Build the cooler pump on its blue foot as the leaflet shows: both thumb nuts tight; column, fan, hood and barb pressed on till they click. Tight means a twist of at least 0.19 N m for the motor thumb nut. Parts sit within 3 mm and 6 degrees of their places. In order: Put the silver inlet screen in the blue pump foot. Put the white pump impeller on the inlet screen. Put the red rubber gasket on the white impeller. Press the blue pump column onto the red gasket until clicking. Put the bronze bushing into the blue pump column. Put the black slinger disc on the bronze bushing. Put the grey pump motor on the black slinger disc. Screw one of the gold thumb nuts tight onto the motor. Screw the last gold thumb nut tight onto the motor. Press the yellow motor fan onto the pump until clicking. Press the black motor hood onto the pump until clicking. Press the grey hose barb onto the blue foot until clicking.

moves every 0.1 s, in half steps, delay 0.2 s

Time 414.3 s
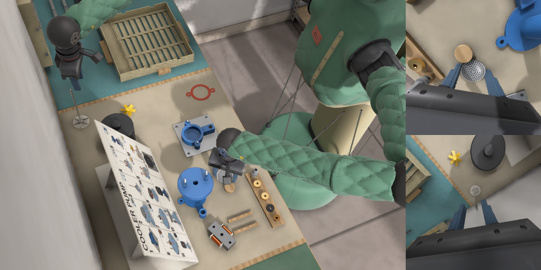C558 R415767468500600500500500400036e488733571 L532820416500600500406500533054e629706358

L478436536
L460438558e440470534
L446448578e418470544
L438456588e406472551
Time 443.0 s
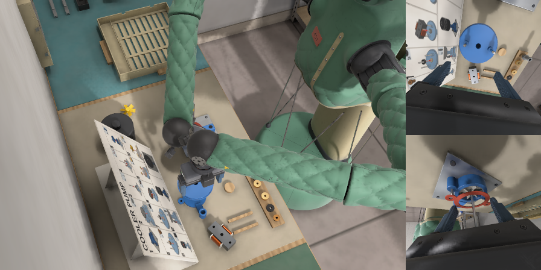C558 R505807455523578559407500536075e508708537 L511779387500600500592500538099e633709356

R502500504500502500500
hold
hold
R502498504
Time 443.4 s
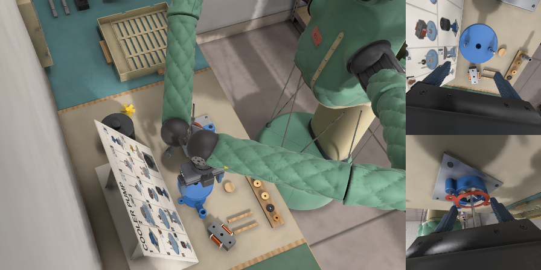C558 R506808456525578558408500539075e507709538 L510779387500600500592500538099e633709356

hold
R500500504
R498500504
hold
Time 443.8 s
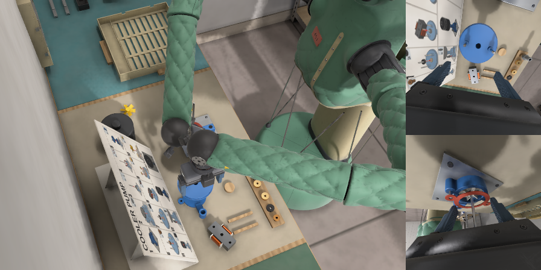C558 R506808456525578558408500539075e507709538 L511779387500600500592500538099e633709356

R500500502
hold
R502500500
R502502502
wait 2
R500502504
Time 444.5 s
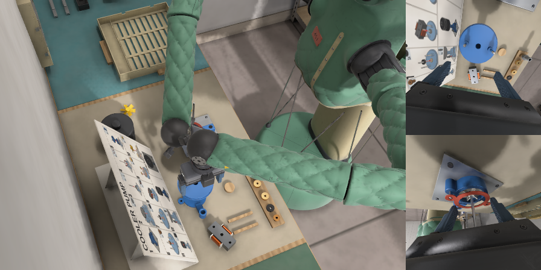C558 R506808456525577558408501539075e507709538 L511779387500600500592500538099e633709356

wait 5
R500498502
R500496502
R500494502
R500492502
hold
hold
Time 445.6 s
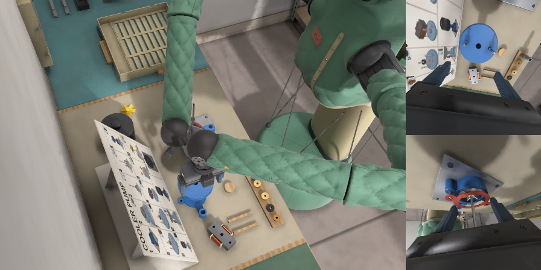C558 R505808456525577558408501539075e507710538 L510779387500600500592500538099e633709356

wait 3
R502498502
R502500502
hold
R502500504
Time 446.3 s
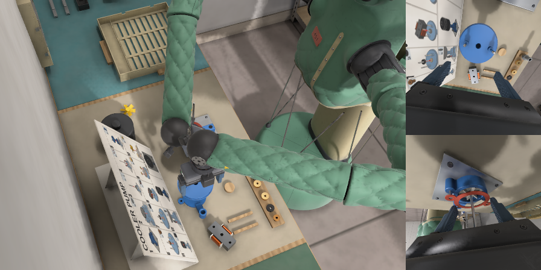C558 R505808456525578558408500539075e507709538 L511779387500600500592500538099e633709356

R502500504
hold
R500500502
hold
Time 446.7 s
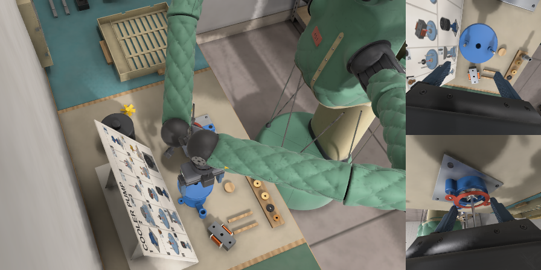C558 R506808456525578558408500539075e507709538 L511779387500600500592500538099e633709356

hold
hold
hold
R502500504
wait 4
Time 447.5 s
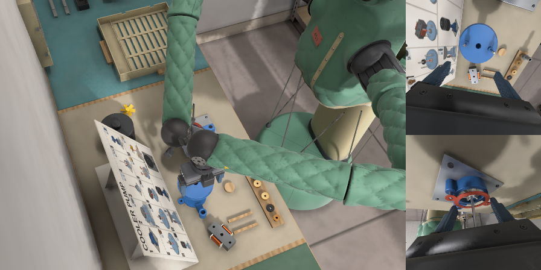C558 R506809456525577558408501539075e507710538 L511779387500600500592500538099e633709356

hold
R502498502
R502500502
R502502502
hold
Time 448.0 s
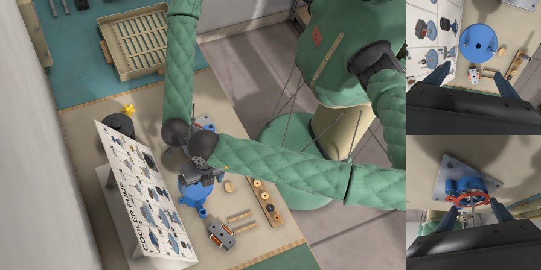C558 R506809456525578558408500539075e507710538 L511779387500600500592500538099e633709356

R500500502
hold
R502500502
R502500502
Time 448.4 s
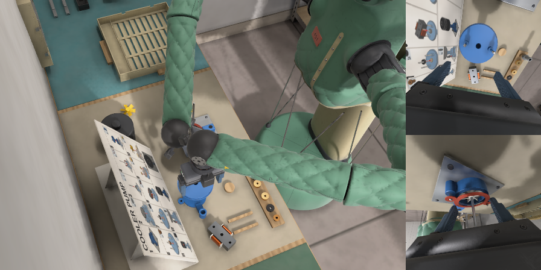C558 R506810456525578558408500539075e507710538 L511779387500600500592500538099e633709356

R500500504
R500500504
hold
R502500502
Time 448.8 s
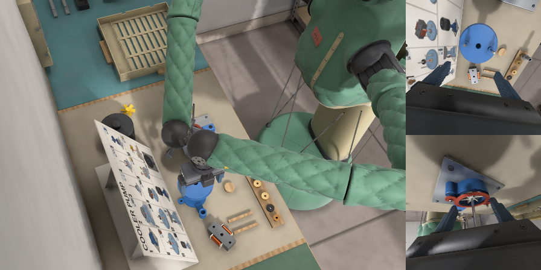C558 R506810456525578558408500539075e507710538 L511779387500600500592500538099e633709356

R502500502
R502500502
R502500502
R502500502
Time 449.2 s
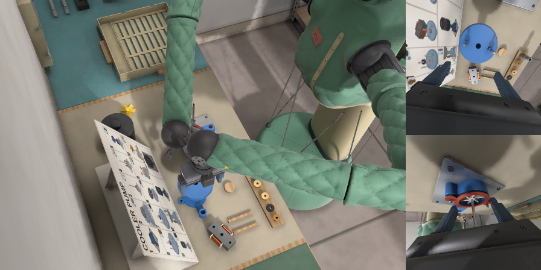C558 R506811456525578558408500539075e506711538 L511779387500600500592500538099e633709356

R500500504
R500500504
hold
R502502502
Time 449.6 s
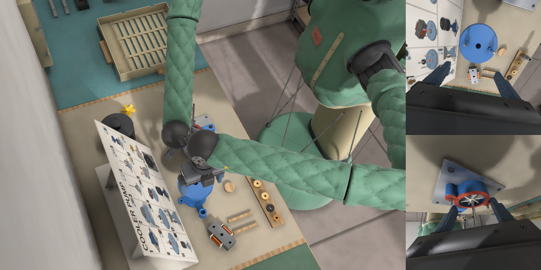C558 R506811456525578558408500539075e506711537 L511779387500600500592500538099e633709356

hold
R502504502500500500500
R502502504
R502500504500500500500
hold
R502498502
hold
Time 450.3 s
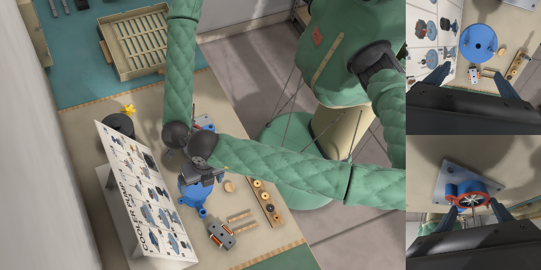C558 R506811456525577559408500539075e506711537 L511779387500600500592500538099e633709356

hold
hold
hold
R502498504500500500513
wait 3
R500496502
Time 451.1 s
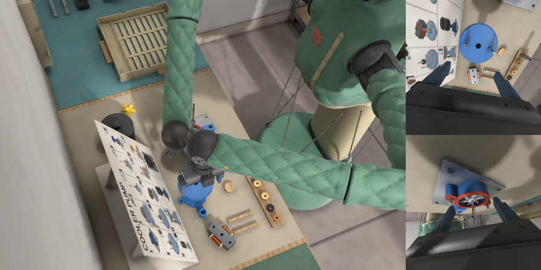C558 R506812456525577559408500539088e506711537 L511779387500600500592500538099e633709356

hold
hold
R498482494
R494466486
R486450480496498502500
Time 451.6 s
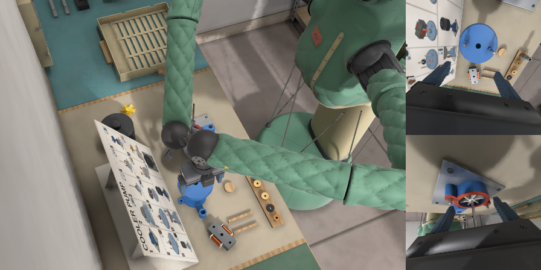C558 R506811456525577559408500539088e506711537 L511779387500600500592500538099e633709356

R476440478492496504480 L502498504
R456424476488494506500 L498504514
R440414478482490506500e510482498 L494514528
R432410484478488508500e508478506 L488528544
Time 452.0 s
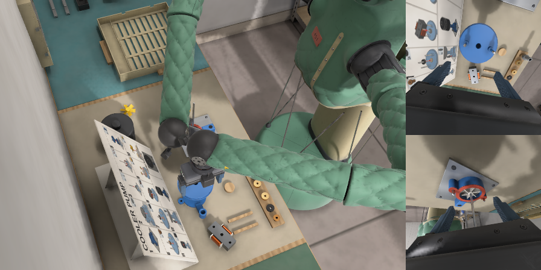C558 R502802451523579557407500537088e508708537 L511779387500600500592500538099e633709356

R428414490478488508500e502482512 L486540552
R422430506474486508500e492490528 L490542544
R414454522470484510500 L496540526
R416494544470486510500 L500534512
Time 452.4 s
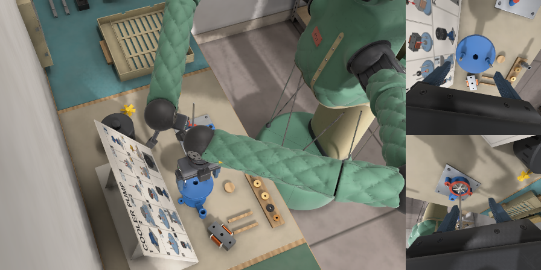C558 R489785447515587546405500530068e510701541 L508785395500600500592500538099e628709358

R426526558474486508500 L500524506
R432548570476488506500 L502514504
R436558574476488504500e460540582
R438560574476488504500
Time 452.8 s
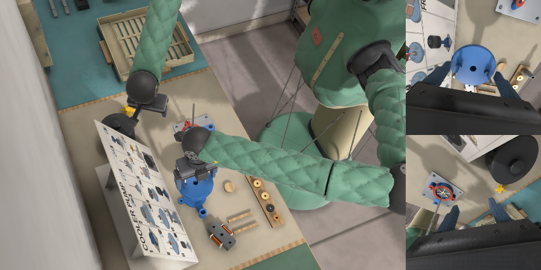C558 R471782454505596528402500519068e504699558 L507793398500600500592500538099e625711358

R442558572478488504500
R444556572478490502500
R446554570480490502500
R458538554484494502500
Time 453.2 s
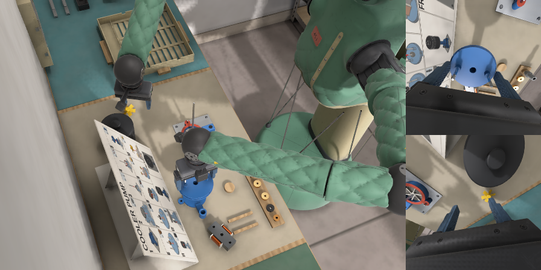C558 R457795469501599512401500510068e497706579 L507794398500600500592500538099e625711358

R474526534490496502500
R490510516e492520502
Re496512488
hold
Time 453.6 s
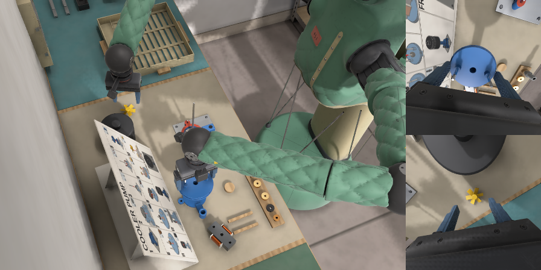C558 R447805480500600500400500505068e493714594 L507794398500600500592500538099e625711358

R500496504
hold
hold
L500496504
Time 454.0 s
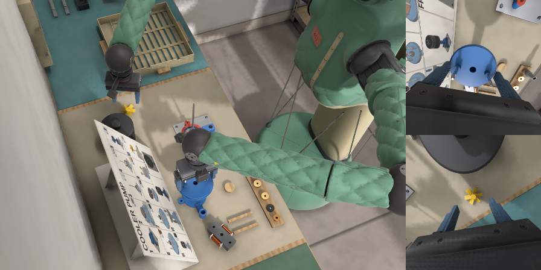C558 R447805481499600500400499505068e493713594 L507794398500600500592500538099e625711358

hold
R500496504
R500496504
hold
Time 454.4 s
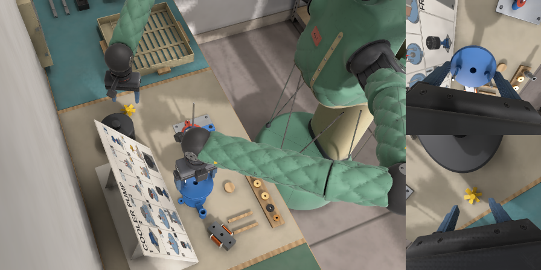C558 R447805481500600500400499505068e493713595 L507794398500600500592500538099e625711358

hold
L502496504500500500471
hold
hold
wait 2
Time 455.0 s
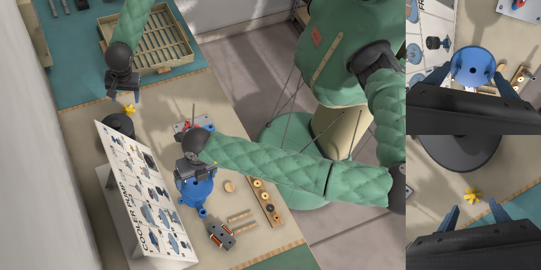C558 R447805481499600500400499505068e493713595 L507794398500600500592500538099e625711358

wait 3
L500482502
L498464502
L498442510500494500500
L500424518500486500500
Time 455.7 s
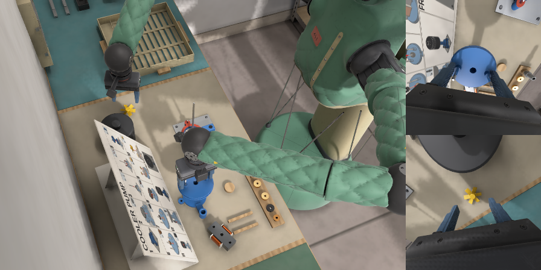C558 R447805481500600500400499505068e493713595 L507793398500600500592500538081e625711358

L500414536498472500500e484466520
L502414552498458500500
L500416560500448500500
L498410564500442500500
